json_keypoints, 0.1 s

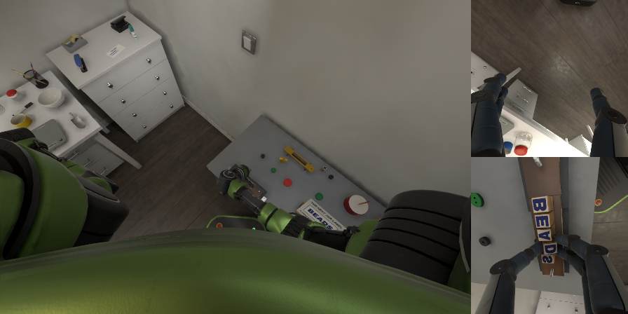R 378 -13 69, 13 -11 -98, -76 63 -17, 16, tips 0 -17 145, 12 17 146, -12 15 147. L 251 742 262, 0 0 -100, -100 0 0, 126, tips 0 75 145, 12 -74 147, -12 -74 147. Base. Camera 91 8 1029, 39 3 -92, 8 -100 0
{"right": {"points": [362.1, 0.2, 187.3, 391.6, -24.6, 72.3, 364.6, -2.0, 66.0], "thumb": [0.0, -17.1, 145.1], "index": [11.5, 16.7, 146.2], "middle": [-11.5, 14.8, 146.9]}, "left": {"points": [251.0, 741.7, 382.1, 177.8, 741.5, 262.2, 323.9, 741.5, 261.9], "thumb": [0.0, 75.2, 145.4], "index": [11.5, -74.1, 146.5], "middle": [-11.5, -74.1, 146.5]}, "base": [0.0, 0.0, 0.000]}

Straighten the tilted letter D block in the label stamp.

{"right": {"points": [364.3, -1.6, 188.1, 386.9, -19.9, 71.2, 370.9, -6.6, 67.9], "thumb": [0.0, -11.7, 143.2], "index": [11.5, 13.2, 144.9], "middle": [-11.5, 9.2, 145.2]}, "left": {"points": [250.8, 741.6, 382.1, 177.7, 741.4, 262.2, 323.8, 741.4, 262.1]}}
